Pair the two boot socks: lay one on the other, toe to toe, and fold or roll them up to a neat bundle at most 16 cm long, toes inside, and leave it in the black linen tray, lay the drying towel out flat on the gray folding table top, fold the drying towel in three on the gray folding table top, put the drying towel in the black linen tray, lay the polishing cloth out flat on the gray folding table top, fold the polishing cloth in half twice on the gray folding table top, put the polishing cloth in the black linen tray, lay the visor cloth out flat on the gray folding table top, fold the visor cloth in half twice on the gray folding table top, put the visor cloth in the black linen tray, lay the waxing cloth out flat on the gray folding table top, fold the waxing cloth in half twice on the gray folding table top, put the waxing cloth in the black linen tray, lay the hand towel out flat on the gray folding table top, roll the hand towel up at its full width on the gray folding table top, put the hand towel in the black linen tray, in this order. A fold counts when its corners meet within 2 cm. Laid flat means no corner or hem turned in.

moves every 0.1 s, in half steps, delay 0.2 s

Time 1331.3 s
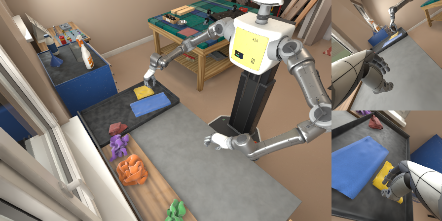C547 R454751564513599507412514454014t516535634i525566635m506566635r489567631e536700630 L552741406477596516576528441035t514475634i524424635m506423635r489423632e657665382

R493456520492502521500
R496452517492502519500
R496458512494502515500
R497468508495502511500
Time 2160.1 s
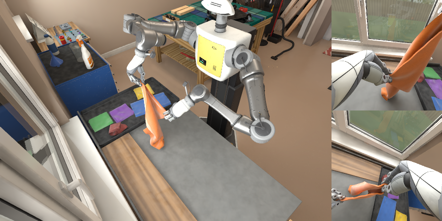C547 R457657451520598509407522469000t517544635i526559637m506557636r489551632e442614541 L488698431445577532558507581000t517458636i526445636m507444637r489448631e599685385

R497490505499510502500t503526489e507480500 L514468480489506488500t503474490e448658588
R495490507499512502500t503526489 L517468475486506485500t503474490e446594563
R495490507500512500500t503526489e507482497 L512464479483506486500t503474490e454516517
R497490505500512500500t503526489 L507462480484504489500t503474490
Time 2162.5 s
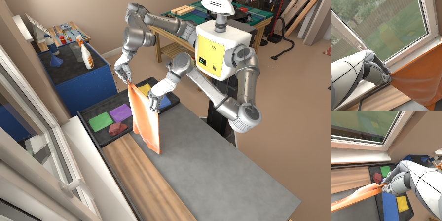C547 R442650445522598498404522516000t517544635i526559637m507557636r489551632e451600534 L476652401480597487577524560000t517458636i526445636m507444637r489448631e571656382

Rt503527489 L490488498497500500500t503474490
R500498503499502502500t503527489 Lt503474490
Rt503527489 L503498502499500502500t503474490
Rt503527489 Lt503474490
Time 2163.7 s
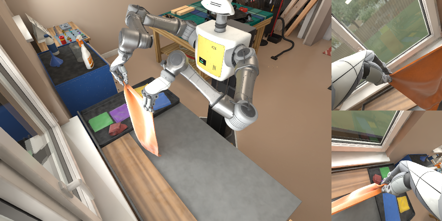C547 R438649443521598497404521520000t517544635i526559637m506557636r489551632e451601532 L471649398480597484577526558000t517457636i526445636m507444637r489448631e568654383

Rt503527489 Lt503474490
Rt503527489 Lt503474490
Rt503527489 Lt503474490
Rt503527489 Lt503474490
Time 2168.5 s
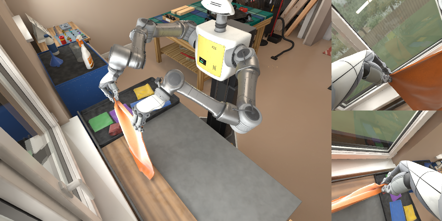C547 R429654418518598499403518517000t517544635i526559637m506557636r489551632e465610505 L462649372469592476574539555000t517457636i526445636m507444637r489448631e572658382

R516516519500504497500t503527489 L517514514t503474490
R523520523498506496500t503527489 L523518519t503474490
R529518525499506494500t503527489 L527518524t503474490
R533520530499508494500t503527489 L532522527t503474490
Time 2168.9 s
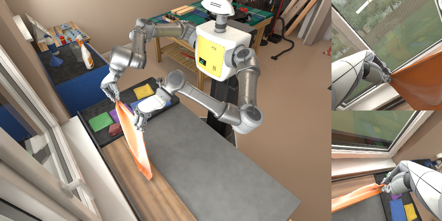C547 R430656420519598499403519518000t517544635i526559637m506557636r489551632e463610507 L463651374469592476573539555000t517457636i526445636m507444637r489448631e574658381

R534520531499508494500t503527489 L534524529t503474490
R536522532499508494500t503527489e482500522 L537524528t503474490
R537522531499506494500t503527489 L535522530t503474490
R535524530499506494500t503527489 L535526530t503474490
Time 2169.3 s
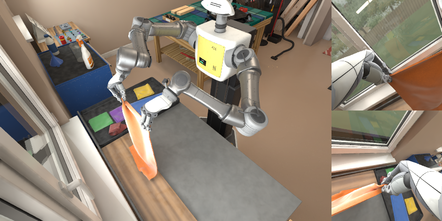C547 R437660424521598496405522523000t517544635i526559637m506557636r489551632e458610513 L470656378469592475573540555000t517457636i526445636m507444637r489448631e580662381

R535528530499506494500t503527489 L535530527t503474490
R535530530499506494500t503527489 L535530527t503474490
R534528529499506494500t503527489 L537530528t503474490
R535528527501506496500t503527489 L535530530t503474490
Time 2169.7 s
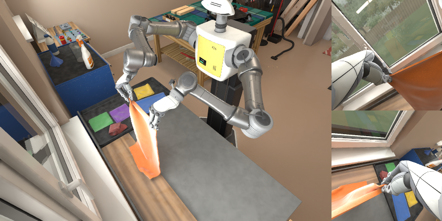C547 R444666430524597494407525527000t517544635i526559637m506557636r489551632e454610518 L477662384469592475573540555000t517457636i526445636m507444637r489448631e586666380

R534530529501506496500t503527489 L537532528t503474490
R534530529499508494500t503527489 L537534528t503474490
R533530530499508494500t503527489e488508514 L537534528t503474490
R533530530499506494500t503527489 L535536530t503474490
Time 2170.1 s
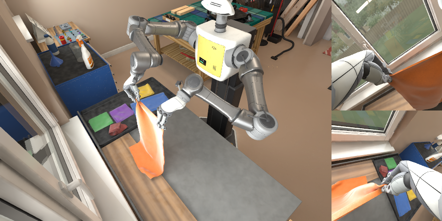C547 R451673435527596493409528531000t517544635i526559637m506557636r489551632e451612522 L484669389469592476573540555000t517457636i526445636m507444637r489448631e592670381

R534530529499506494500t503527489 L533536530t503474490
R535532527t503527489 L534534529t503474490
R534534529500504497500t503527489 L535532527500500500500t503474490e527516504
R534534529498506496500t503527489 L535532527t503474490
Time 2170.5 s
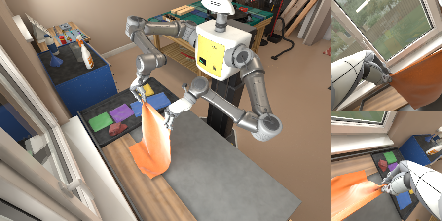C547 R458679440530595490412531535000t517544635i526559637m506557636r489551632e448614525 L491677395469592476573540555000t517457636i526445636m507444637r489448631e599675382

R534534529498506496500t503527489 L533532526t503474490
R530532526499504494500t503527489 L529532525t503474490
R529532525501504496500t503527489e493512503 L524530529497502500500t503474490e501594540
R527526521500504497500t503527489 L519524525t503474490e467682592
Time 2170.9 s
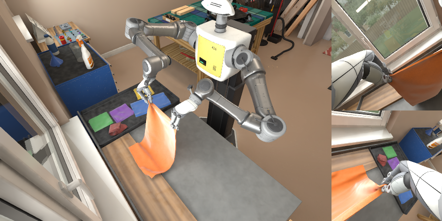C547 R465687445531594488414534538000t517544635i526558637m506557636r489551632e446617528 L499684400469592475573540555000t517457636i526445636m507444637r489448631e605679383

R523522519t503527489 L519522515499500502500t503474490e442710632
R514514515500502497500t503527489 L519520508500496500500t503474490e444660625
R506506509t503527489 L511512505t503474490e467578572
Rt503527489 L505502503t503474490
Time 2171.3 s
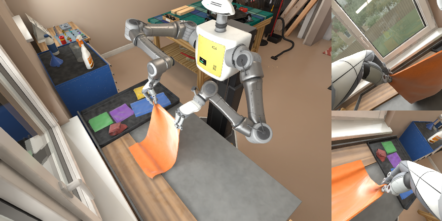C547 R471693449533593486416535540000t517544635i526558637m506557636r489551632e445619529 L503689404467591476574541554000t517457636i526445636m507444637r489448631e601709399

Rt503527489 Lt503474490
Rt503527489 L502498501t503474490
Rt503527489 Lt503474490
Rt503527489 Lt503474490
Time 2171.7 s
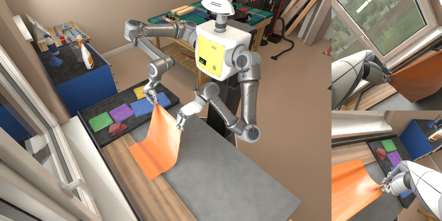C547 R472694450534593486416536541000t517544635i526558637m506557636r489551632e445620529 L505691404468591475573541555000t517457636i526445636m507444637r489448631e597719408

Rt503527489 Lt503474490
Rt503527489 Lt503474490
Rt503527489 Lt503474490
Rt503527489 Lt503474490
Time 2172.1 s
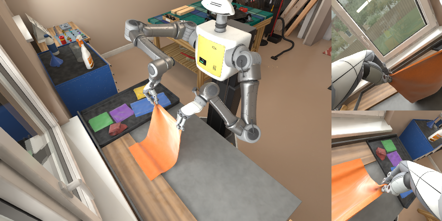C547 R472694450534593486416536541000t517544635i526558637m506557636r489551632e445620529 L504691404468591475573541555000t517457636i526445636m507444637r489448631e597719408

Rt503527489 Lt503474490
Rt503527489 Lt503474490
Rt503527489 Lt503474490
Rt503527489 Lt503474490
Rt503527489 Lt503474490
Rt503527489 Lt503474490
Rt503527489 L499498502t503474490
R498498503t503527489 L498498503t503474490 B499501500
R495498504t503527489 L495498504t503474490 B498501500
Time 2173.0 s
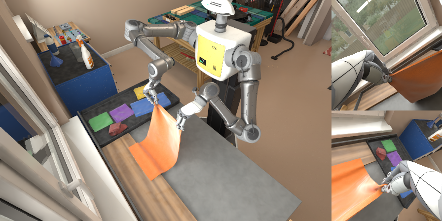C547 R472694450534593486416536541000t517544635i526558637m506557636r489551632e445619529 L504691404468591475573541555000t517457636i526445636m507444637r489448631e597719408

R493498503t503527489 L493498503t503474490 B497502500
R490498503t503527489 L492498501t503474490 B496503500
R489498502t503527489 L490498503t503474490 B495503500
R489498502t503527489 L488498504t503474490 B494504500
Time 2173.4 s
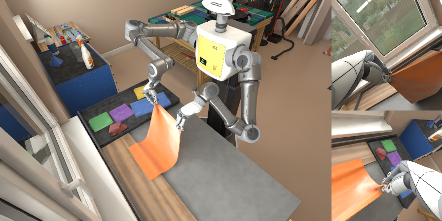C547 R471694450534593486416536541000t517544635i526558637m506557636r489551632e445620530 L504691404468591475573541555000t517457636i526445636m507444637r489448631e597719408

R485498504t503527489 L485498504t503474490 B493504500
R483498503t503527489 L483496503t503474490 B492505500
R482496502t503527489 L482496502t503474490 B492505500
R479498502t503527489 L480498501t503474490 B491506500
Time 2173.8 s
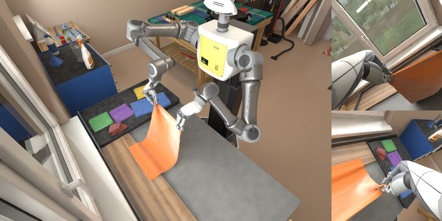C547 R471694450534593486416536541000t517544635i526558637m506557636r489551632e448620531 L504691404468591475573541555000t517457636i526445636m507444637r489448631e597719409

R477498501t503527489 L477498501t503474490 B490507500
R476498503t503527489 L476498503t503474490 B489507500
R476498503t503527489 L476496503t503474490 B489507500
R473498503t503527489 L473498503t503474490 B488508500
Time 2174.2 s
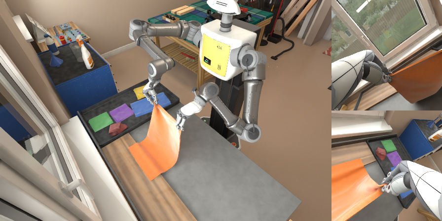C547 R471694450534593486416536541000t517544635i526558637m506557636r489551632e452621532 L504691404468591475573541555000t517457636i526445636m507444637r489448631e598718409

R472498502t503527489 L470498501t503474490 B488508500
R470498501t503527489 L471498499t503474490 B487508500
R469498503499500502500t503527489 L470498501t503474490 B487509500
R469498503t503527489 L469498503t503474490 B486509500
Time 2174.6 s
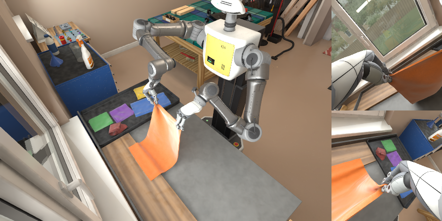C547 R471694450534593486416536541000t517544635i526558637m506557636r489551632e457621534 L504691404468591475573541555000t517457636i526445636m507444637r489448631e599717409

R470498501t503527489 L469496503t503474490 B486509500
R467498501t503527489 L469496503t503474490 B486509500
R466498503t503527489 L467496501t503474490 B486510500
R467498501t503527489 L466498500t503474490 B485510500
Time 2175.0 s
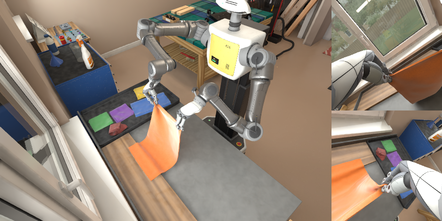C547 R471694450534593486416536540000t517544635i526558637m506557636r489551632e463622536 L504691404468591475573541555000t517457636i526445636m507444637r489448631e600716410

R467498501t503527489 L467498501t503474490 B485510500
R467498501t503527489 L469496503t503474490 B485509500
R464498502t503527489e501502498 L466498503t503474490 B485509500
R466498503t503527489 L464498502t503474490 B486509500
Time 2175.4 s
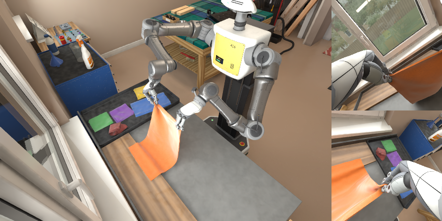C547 R472694450534593486416536540000t517544635i526558637m506557636r489551632e469623537 L504691404468591475573541555000t517457636i526445636m507444637r489448631e602715411

R467496501t503527489 L467498501t503474490 B486510500
R468498500t503527489 L468498500t503474490 B486510500
R470498501t503527489 L470498501t503474490 B486509500
R469498503t503527489 L470496501t503474490 B486509500
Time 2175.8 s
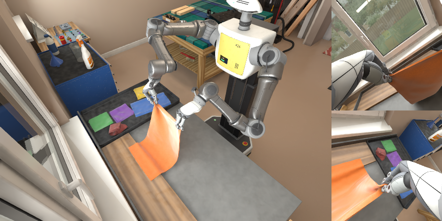C547 R471694450534593486416536540000t517544635i526558637m506557636r489551632e477624538 L504691405468591475573541555000t517457636i526445636m507444637r489448631e603713412

R469498503t503527489 L472496502t503474490e481484499 B486509500
R472498502t503527489 L472498502t503474490 B487508500
R474498502t503527489 L474498499t503474490 B488507500
R474500502t503527489 L474498502t503474490 B489508500
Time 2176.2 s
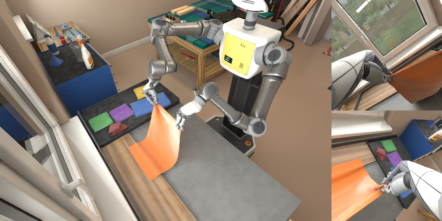C547 R471694450534593486416536540000t517544635i526558637m506557636r489551632e484625538 L504691405468591475573541555000t517457636i526445636m507444637r489448631e605711413

R474498502t503527489 L474498502t503474490 B489508500
R478496500t503527489 L477498501t503474490 B489507500
R481496499t503527489 L480496501t503474490 B490506500
R482498502t503527489 L482496502t503474490 B491506500
